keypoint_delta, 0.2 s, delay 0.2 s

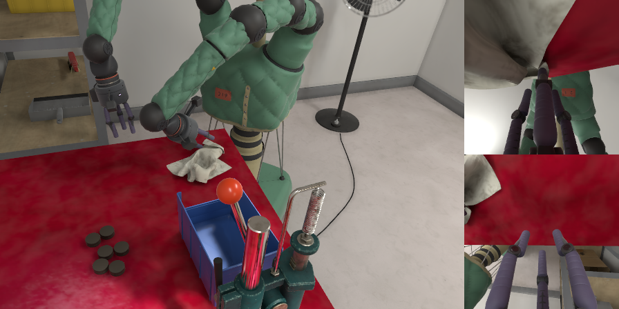R -284 641 947, 21 97 -12, -69 6 -72, 45. L -46 678 976, 50 64 58, -87 39 31, 43. Camera 1442, 4 60 80, 100 -7 0

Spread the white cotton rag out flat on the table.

R500500500 L512505509505497497495502501
